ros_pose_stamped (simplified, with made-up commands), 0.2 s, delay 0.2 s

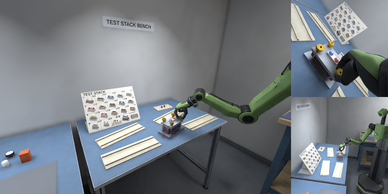R 584 -282 110, -3 -14 -99, 98 -18 0, 18, tips 13 30 124, 23 61 125, 7 64 125, -10 40 60. Base. Camera 539 613 559, 31 -89 -32, -94 -33 1
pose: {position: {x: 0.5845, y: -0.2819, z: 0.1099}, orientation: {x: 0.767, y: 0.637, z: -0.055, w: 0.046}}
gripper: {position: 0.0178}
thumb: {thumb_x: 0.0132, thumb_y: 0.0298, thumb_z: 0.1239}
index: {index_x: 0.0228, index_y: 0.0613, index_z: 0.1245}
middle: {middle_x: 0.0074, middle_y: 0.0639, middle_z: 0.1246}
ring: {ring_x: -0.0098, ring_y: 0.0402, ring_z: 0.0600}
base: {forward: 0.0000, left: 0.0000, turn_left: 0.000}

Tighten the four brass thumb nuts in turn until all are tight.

pose: {position: {x: 0.5848, y: -0.2852, z: 0.1111}, orientation: {x: 0.861, y: 0.507, z: 0.029, w: -0.014}}
gripper: {position: 0.0019}
thumb: {thumb_x: 0.0211, thumb_y: 0.0680, thumb_z: 0.1057}
index: {index_x: 0.0204, index_y: 0.0444, index_z: 0.1178}
middle: {middle_x: 0.0057, middle_y: 0.0450, middle_z: 0.1162}
ring: {ring_x: -0.0098, ring_y: 0.0413, ring_z: 0.0574}
base: {forward: 0.0000, left: 0.0000, turn_left: 0.001}
